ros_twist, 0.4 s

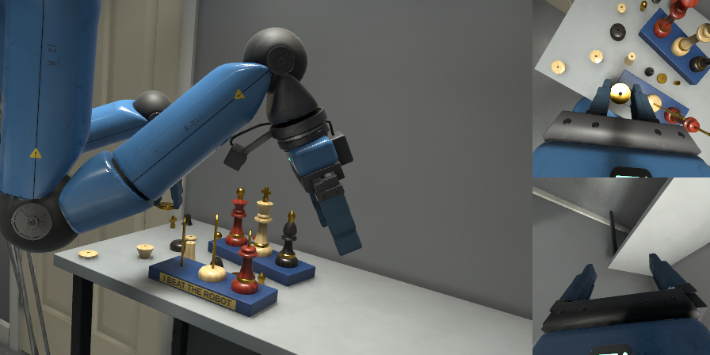R 375 -358 281, 41 -20 -89, 49 87 3, 94. L 404 194 175, 34 32 -88, 69 -73 0, 36. Base. Camera -95 -835 467, 58 79 -19, 81 -57 10

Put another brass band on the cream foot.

right_twist: {linear: {x: 0.000, y: 0.000, z: 0.000}, angular: {x: 0.00, y: 0.00, z: 0.00}}
right_gripper: {position: 0.094}
left_twist: {linear: {x: 0.107, y: -0.178, z: 0.064}, angular: {x: 0.02, y: 0.00, z: -0.55}}
left_gripper: {position: 0.027}
cmd_vel: {linear: {x: 0.000, y: 0.000}, angular: {z: 0.000}}
